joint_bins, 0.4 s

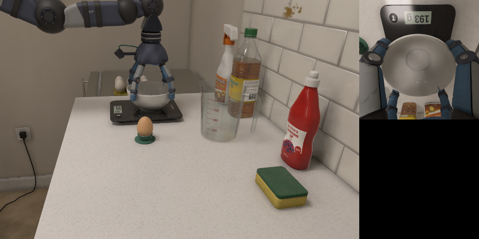R joints -4 56 48 0 -104 -42, 567 36 988, 0 0 -100, 71 71 0, 142, tips 0 -84 147, 79 -1 147, 1 74 147, -79 -2 147. Torso joints 438. Base. Camera 459 -841 1281, 21 89 -41, 98 -21 4

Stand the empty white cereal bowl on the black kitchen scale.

128 128 128 128 128 128 246 127 123 126 140 127 126 129 137 126 115 127 126 128 128 128 128
